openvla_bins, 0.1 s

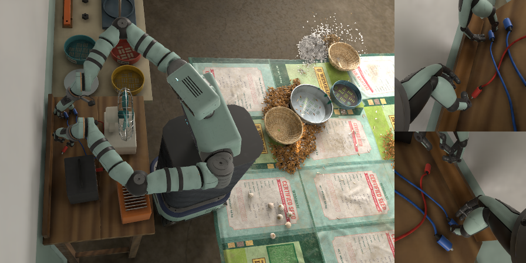R -569 -74 1562, -21 44 88, -83 39 -39, 21, tips 13 23 104, 18 56 105, 3 57 105. L -544 48 1469, -27 62 74, 92 40 0, 13, tips 14 -21 90, 14 -58 92, 5 -36 62. Base. Camera 1469, 20 -45 -87

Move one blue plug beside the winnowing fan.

128 129 131 128 128 128 47 129 132 127 128 125 127 128 127 127 128 128 128 128 128 128 41 128 128 128 128 128 128 128 128 128 128 128 128
